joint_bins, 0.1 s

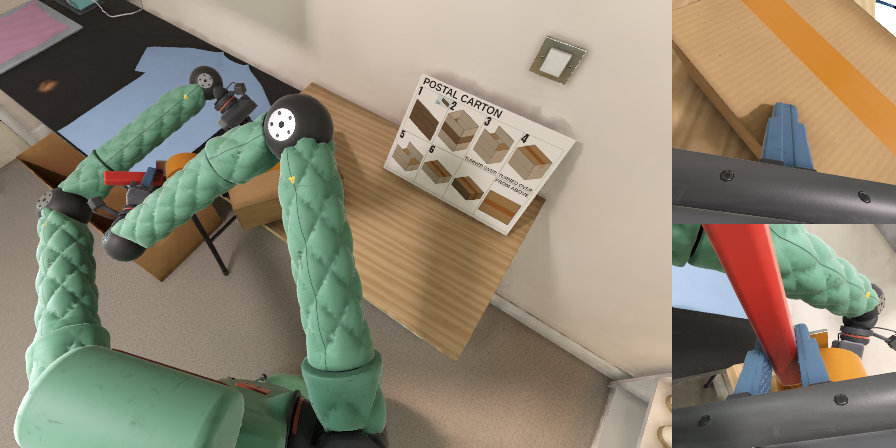R joints 122 -9 -110 113 -144 96 60, 626 323 977, 98 13 -13, 17 -40 90, 22. L joints 81 37 -69 85 -52 85 -67, 822 76 925, -34 -69 -64, -89 45 -1, 0. Torso joints 452. Camera 118 -226 1703, 48 6 -87, 9 -100 -2

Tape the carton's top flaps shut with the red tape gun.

127 134 133 130 129 126 132 0 128 128 128 128 128 128 128 0 128
